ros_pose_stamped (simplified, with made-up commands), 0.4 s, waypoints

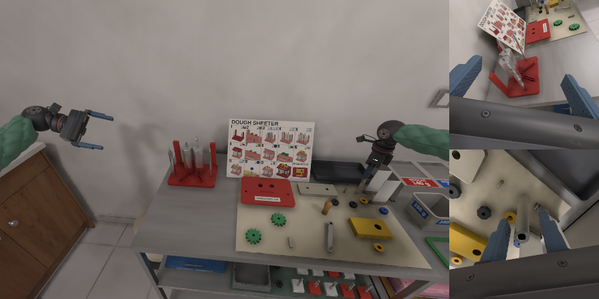R 630 -753 994, 0 0 -100, 55 -84 -1, 40. L 847 296 1198, -11 -94 -31, -79 28 -55, 110. Base. Camera 148 -20 1569, 79 -16 -59, -20 -98 0
right_pose: {position: {x: 0.6298, y: -0.7535, z: 0.9940}, orientation: {x: -0.958, y: -0.287, z: 0.000, w: 0.003}}
right_gripper: {position: 0.0404}
left_pose: {position: {x: 0.8475, y: 0.2964, z: 1.1984}, orientation: {x: 0.329, y: -0.740, z: 0.503, w: 0.300}}
left_gripper: {position: 0.1100}
base: {forward: 0.0000, left: 0.0000, turn_left: 0.000}

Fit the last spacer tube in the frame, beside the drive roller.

right_pose: {position: {x: 0.6264, y: -0.7522, z: 0.9821}, orientation: {x: -0.958, y: -0.286, z: -0.003, w: 0.001}}
left_pose: {position: {x: 0.8475, y: 0.2965, z: 1.1984}, orientation: {x: 0.329, y: -0.740, z: 0.504, w: 0.300}}
